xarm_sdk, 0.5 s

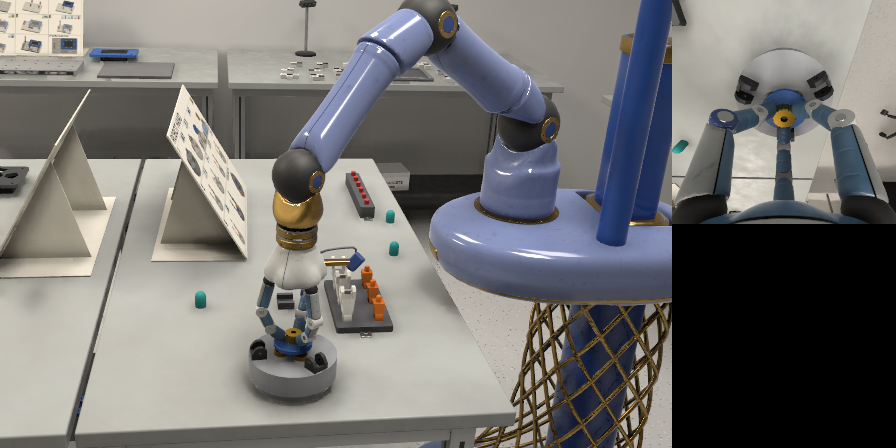R 512 303 907, 0 -1 -100, 48 88 0, 22, tips 0 -19 146, 17 9 145, -17 10 146. Base. Camera 621 1336 1526, -15 -91 -39, -99 14 4
arm.set_servo_cartesian([512.3, 302.9, 907.3, -179.8, 0.3, 151.4])
arm.set_gripper_position(133)
arm.move_thumb(0.0, -18.8, 145.8)
arm.move_index(16.6, 9.4, 145.4)
arm.move_middle(-17.1, 9.6, 145.9)
base.move(0.0, 0.0, 0.0)

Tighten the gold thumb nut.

arm.set_servo_cartesian([512.4, 303.4, 907.9, -180.1, 0.1, 89.2])
arm.set_gripper_position(46)
arm.move_thumb(0.0, -8.5, 141.0)
arm.move_index(3.2, 2.4, 138.5)
arm.move_middle(-3.5, 0.7, 138.5)
